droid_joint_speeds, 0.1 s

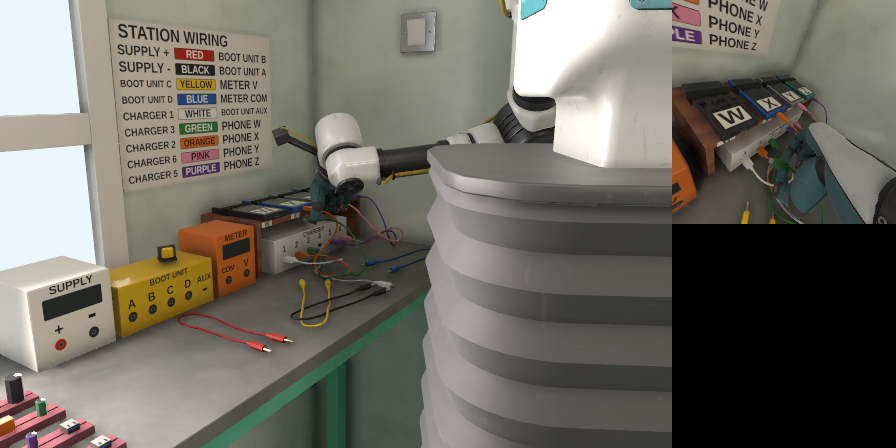R joints -20 45 109 -4 -86 118, 326 -540 114, 27 -13 -96, -9 -99 10, 2, tips 18 34 106, 19 57 109, 7 45 63, -10 43 56, -22 42 52. Torso joints 434. Base. Camera 199 522 361, 8 -97 -23, -100 -8 0

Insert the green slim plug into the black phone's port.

[0.42, -0.26, -0.21, -0.05, -0.30, -0.11, 1.00, 0.000, 0.000, 0.000, 0.000, 0.000, 0.000, 0.000, 0.000, 0.000, 0.000, 0.000, 0.000, 0.000, 0.000, 0.000, 0.000, 0.000, 0.000, 0.00]
